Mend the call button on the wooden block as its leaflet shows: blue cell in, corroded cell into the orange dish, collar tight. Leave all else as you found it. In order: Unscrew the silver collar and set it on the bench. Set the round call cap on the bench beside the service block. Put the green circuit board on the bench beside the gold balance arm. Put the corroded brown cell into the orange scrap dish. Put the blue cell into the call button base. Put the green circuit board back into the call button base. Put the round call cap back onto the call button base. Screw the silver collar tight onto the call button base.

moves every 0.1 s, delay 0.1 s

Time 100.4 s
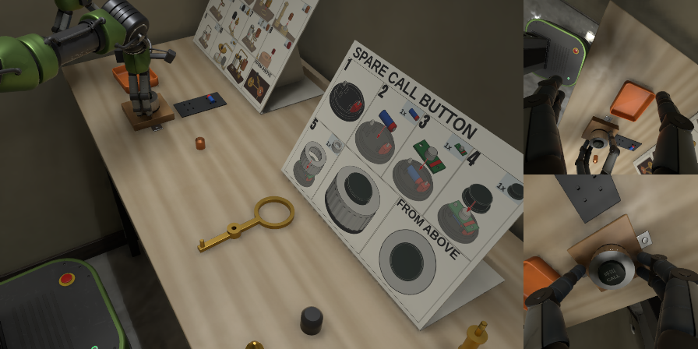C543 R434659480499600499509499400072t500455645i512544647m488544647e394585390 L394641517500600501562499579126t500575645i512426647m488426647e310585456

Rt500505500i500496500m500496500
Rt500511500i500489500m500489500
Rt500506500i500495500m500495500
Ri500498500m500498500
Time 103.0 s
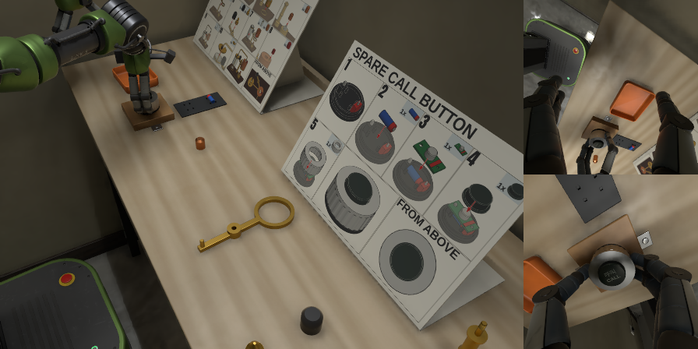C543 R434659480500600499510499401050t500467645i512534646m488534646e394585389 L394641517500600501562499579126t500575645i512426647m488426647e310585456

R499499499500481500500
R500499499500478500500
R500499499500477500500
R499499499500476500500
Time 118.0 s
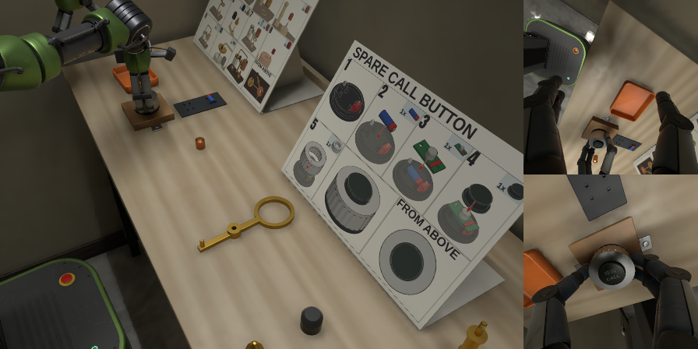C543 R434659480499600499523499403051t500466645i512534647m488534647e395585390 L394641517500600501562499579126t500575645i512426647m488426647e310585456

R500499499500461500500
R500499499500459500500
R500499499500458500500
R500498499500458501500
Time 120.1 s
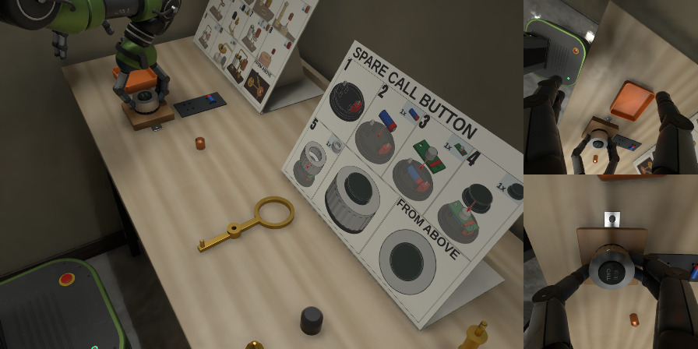C543 R434659480501600499582500557051t500466645i512534647m488534647e410571420 L394641517500600501562499579126t500575645i512426647m488426647e310585456

R500499499500480500500
R500499499500472500500
R500498499500464500500
R500498499500459500500
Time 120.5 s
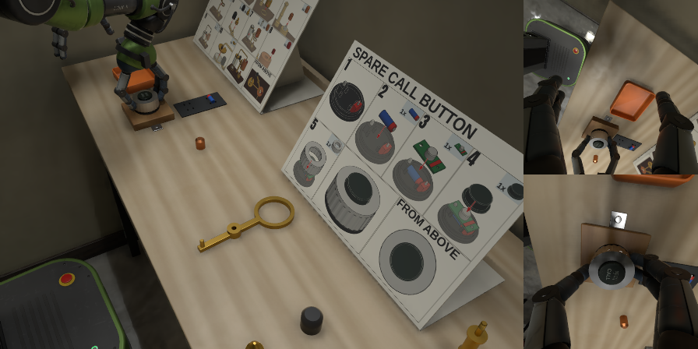C543 R434659480501600500569500572051t500466645i512534647m488534647e410569422 L394641517500600501562499579126t500575645i512426647m488426647e310585456

R500498499500457500500
R500498499500456500500
R501498499500456500500
R501498499500456499500
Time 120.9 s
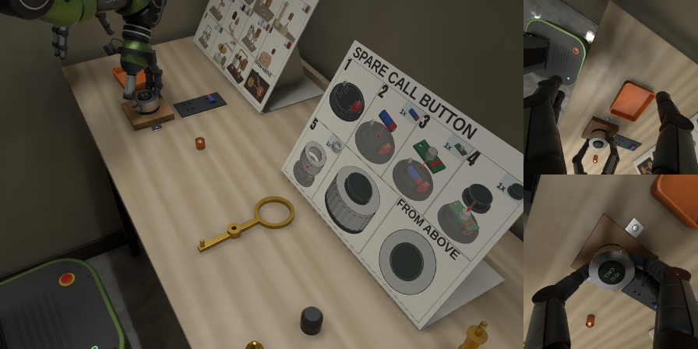C543 R434659480500600500526500596051t500466645i512533647m488534647e407569424 L394641517500600501562499579126t500575645i512426647m488426647e310585456

R501498500500456499500
R500498500500456499500
R501498500500456499500
R501498500500456499500
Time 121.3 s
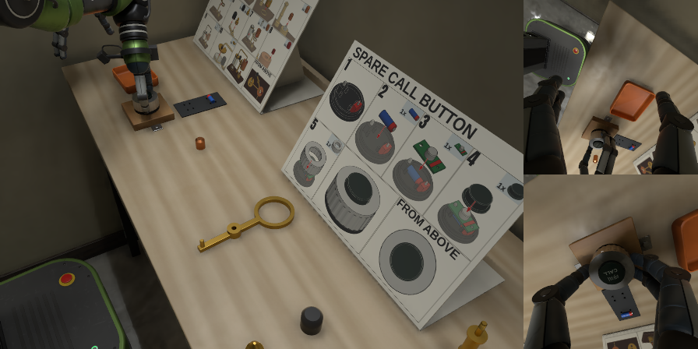C543 R434658480500600500474500596051t500466645i512534647m488534647e402572421 L394641517500600501562499579126t500575645i512426647m488426647e310585456

R501498500500456499500
R500498500500456500500
R500498500501459500500
R500498500501463500500
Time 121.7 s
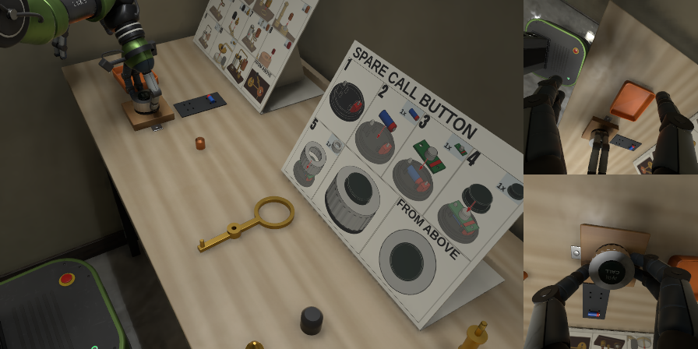C543 R434658479500600500429500570051t500466645i512534647m488534647e397577414 L394641517500600501562499579126t500575645i512426647m488426647e310585456

R500498500501471499500
R500498500500479499500
R500498500500488499500
hold
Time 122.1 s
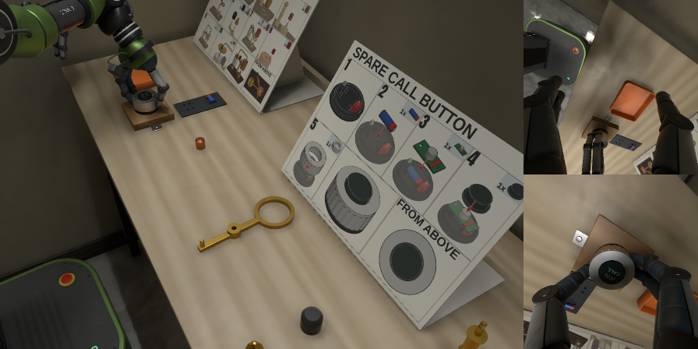C543 R434658479500600500408500538051t500466645i512534647m488534647e395580407 L394641517500600501562499579126t500575645i512426647m488426647e310585456

hold
hold
R500498500501495500500
R500498500501488500500
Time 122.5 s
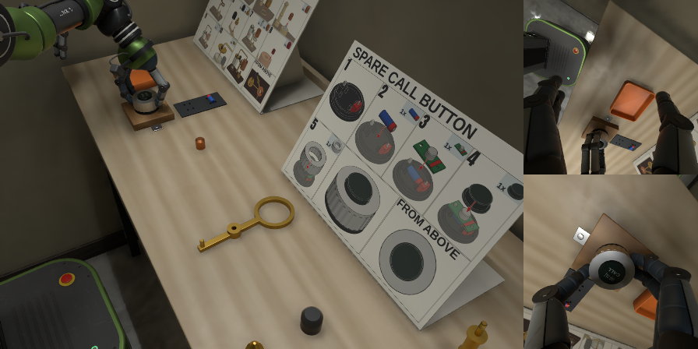C543 R434658479500600500406500534051t500466645i512534647m488534647e394580406 L394641517500600501562499579126t500575645i512426647m488426647e310585456

R500498500500478500500
R500498500500471500500
R499498500500467500500
R499498500501465500500
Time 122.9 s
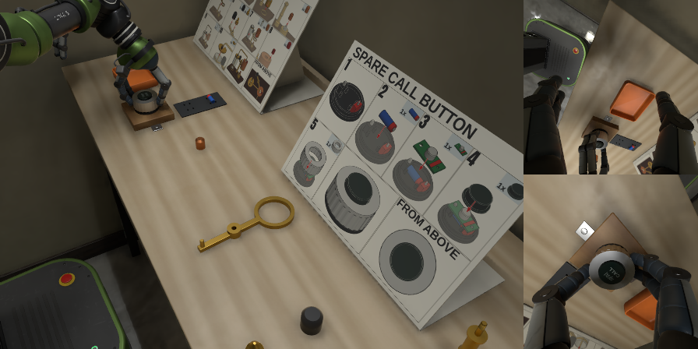C543 R434658480499600500401499512051t500466645i512534647m488534647e393582402 L394641517500600501562499579126t500575645i512426647m488426647e310585456

R499498500501464500500
R499498500501464500500
R499498500501464500500
R499498500501466500500
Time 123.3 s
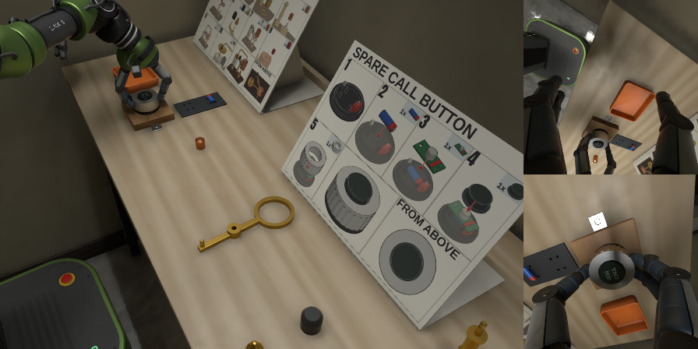C543 R434658480499600500405499470051t500466645i512534647m488534647e392584395 L394641517500600501562499579126t500575645i512426647m488426647e310585456

R499498499501471499500
R500498499501477499500
R500498499500486500500
R500498499500493500500
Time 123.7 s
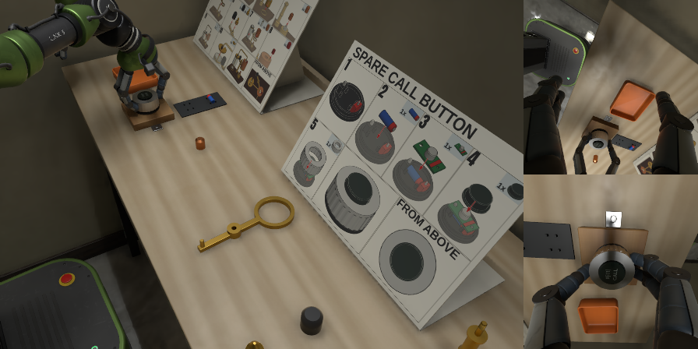C543 R435658480500600500422500438051t500466645i512534647m488534647e391585390 L394641517500600501562499579126t500575645i512426647m488426647e310585456

hold
hold
hold
R499499499
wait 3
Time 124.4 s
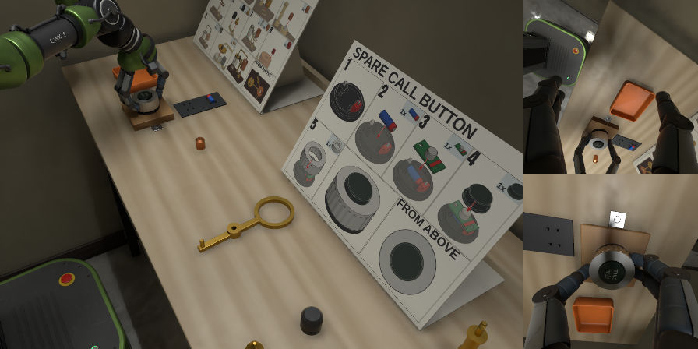C543 R435658480499600500426500433053t500465645i512535647m488535647e391585389 L394641517500600501562499579126t500575645i512426647m488426647e310585456

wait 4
Rt500522494i500483496m500482496
Rt500511498i500491499m500491499
Rt500499500i500500501m500500501
Rt500498500i500502500m500502500
Rt500498500i500503500m500503500
Rt500497500i500504500m500503500
R500500499t500494500i500506500m500505500
hold
hold
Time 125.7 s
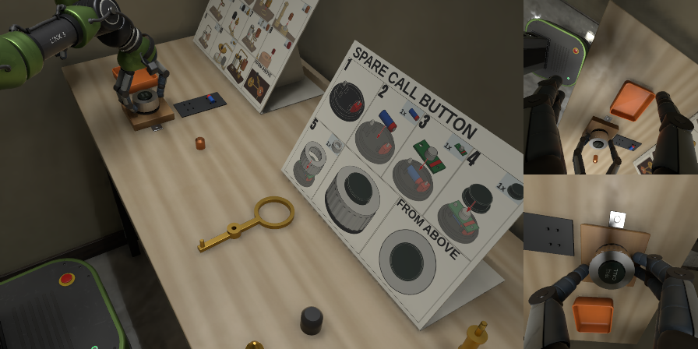C543 R435658480499600500426500433063t500460645i512540647m488540647e391585389 L394641517500600501562499579126t500575645i512426647m488426647e310585456

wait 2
R499499499500502500500
R499498500500505500500
R499497500500512500500
R499498499500519500500
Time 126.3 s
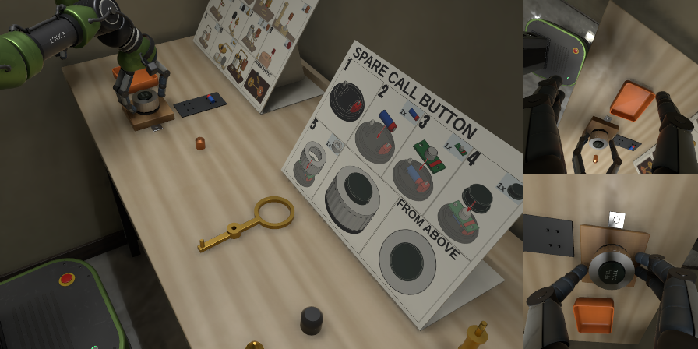C543 R435658480499600500424500435067t500458645i512542647m488541647e391585390 L394641517500600501562499579126t500575645i512426647m488426647e310585456

R499499499500527500500
R499500499500534500500
R500499499500541500500
R500499499500546500500
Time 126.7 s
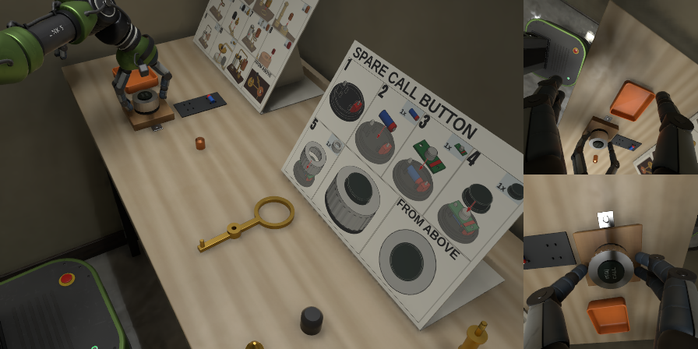C543 R434658480499600500409499459067t500458645i512542647m488541647e391584393 L394641517500600501562499579126t500575645i512426647m488426647e310585456

R500499499500551499500
R500499499500554499500
R500499500499556499500
R500499499499557500500
